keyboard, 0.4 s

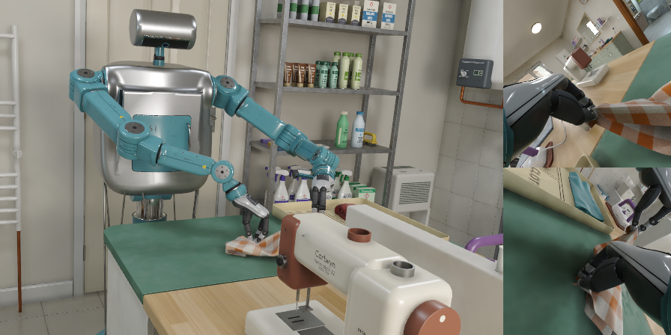R 48 541 1492, 0 100 0, 97 0 -23, 0, tips 14 37 125, 21 51 126, 5 51 125. L 212 439 1404, -4 90 -43, 9 43 90, 0, tips 15 -36 125, 21 -49 125, 4 -49 126. Base. Camera 1417, 2 21 98, 100 -7 0

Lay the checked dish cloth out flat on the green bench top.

R> a2 r22 s3 middle 0 -1 -1
